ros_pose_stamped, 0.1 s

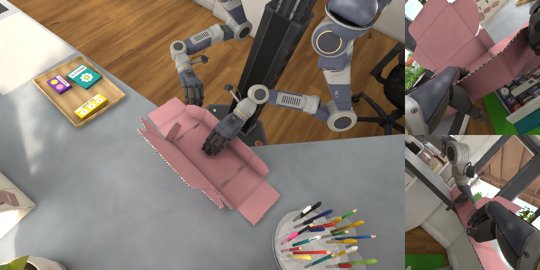R 314 -58 783, 39 56 -73, 28 69 67, 4, tips 15 37 124, 21 56 126, 4 57 125, -13 57 121, -27 59 109. L 374 92 750, 27 -2 -96, -96 7 -27, 96, tips 15 12 123, 21 -106 124, 4 -107 125, -12 -106 121, -28 -103 103. Base. Camera 808 282 1554, -45 -26 -86, -65 75 11
right_pose: {position: {x: 0.3137, y: -0.0583, z: 0.7826}, orientation: {x: 0.206, y: 0.908, z: 0.338, w: 0.137}}
right_gripper: {position: 0.0042}
right_thumb: {thumb_x: 0.0150, thumb_y: 0.0372, thumb_z: 0.1241}
right_index: {index_x: 0.0208, index_y: 0.0563, index_z: 0.1255}
right_middle: {middle_x: 0.0042, middle_y: 0.0565, middle_z: 0.1252}
right_ring: {ring_x: -0.0127, ring_y: 0.0572, ring_z: 0.1213}
right_little: {little_x: -0.0271, little_y: 0.0587, little_z: 0.1092}
left_pose: {position: {x: 0.3744, y: 0.0924, z: 0.7498}, orientation: {x: -0.674, y: 0.727, z: -0.097, w: 0.093}}
left_gripper: {position: 0.0960}
left_thumb: {thumb_x: 0.0151, thumb_y: 0.0122, thumb_z: 0.1230}
left_index: {index_x: 0.0213, index_y: -0.1064, index_z: 0.1237}
left_middle: {middle_x: 0.0041, middle_y: -0.1066, middle_z: 0.1251}
left_ring: {ring_x: -0.0121, ring_y: -0.1064, ring_z: 0.1213}
left_little: {little_x: -0.0281, little_y: -0.1032, little_z: 0.1029}
base: {forward: 0.0000, left: 0.0000, turn_left: 0.000}

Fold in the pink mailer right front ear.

right_pose: {position: {x: 0.3328, y: -0.0596, z: 0.7825}, orientation: {x: 0.176, y: 0.915, z: 0.344, w: 0.116}}
right_thumb: {thumb_x: 0.0146, thumb_y: 0.0369, thumb_z: 0.1239}
right_index: {index_x: 0.0208, index_y: 0.0562, index_z: 0.1256}
right_middle: {middle_x: 0.0043, middle_y: 0.0563, middle_z: 0.1248}
right_ring: {ring_x: -0.0128, ring_y: 0.0571, ring_z: 0.1216}
right_little: {little_x: -0.0280, little_y: 0.0598, little_z: 0.1093}
left_pose: {position: {x: 0.3725, y: 0.0928, z: 0.7394}, orientation: {x: -0.674, y: 0.730, z: -0.081, w: 0.076}}
left_gripper: {position: 0.0888}
left_thumb: {thumb_x: 0.0155, thumb_y: 0.0114, thumb_z: 0.1229}
left_index: {index_x: 0.0212, index_y: -0.1064, index_z: 0.1237}
left_middle: {middle_x: 0.0053, middle_y: -0.0947, middle_z: 0.1272}
left_ring: {ring_x: -0.0123, ring_y: -0.1061, ring_z: 0.1215}
left_little: {little_x: -0.0281, little_y: -0.1042, little_z: 0.1025}
base: {forward: -0.0001, left: 0.0001, turn_left: 0.000}
